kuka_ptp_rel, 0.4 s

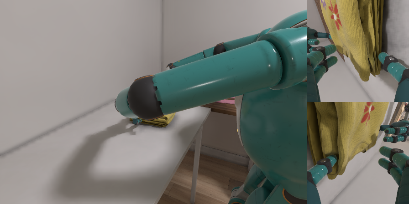R joints 69 50 -77 57 -25 56 65, 576 -149 876, 10 85 -52, -26 53 81, 74, tips 0 -46 145, 12 45 147, -12 45 147. L joints 70 43 -81 74 -36 28 87, 551 2 854, 19 -83 -52, 13 55 -83, 73, tips 0 46 146, 12 -45 147, -12 -45 147. Torso joints 486. Base. Camera 117 694 1229, 44 -82 -37, -88 -48 -1

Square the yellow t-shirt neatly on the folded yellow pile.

R: PTP_REL {A1 0.16, A2 -0.74, A3 -0.33, A4 1.47, A5 -0.42, A6 -2.10, A7 0.93}
R: GRIP(74.4)
L: GRIP(73.1)
L: SET_thumb({thumb_x 0.0, thumb_y 0.6, thumb_z -1.1})
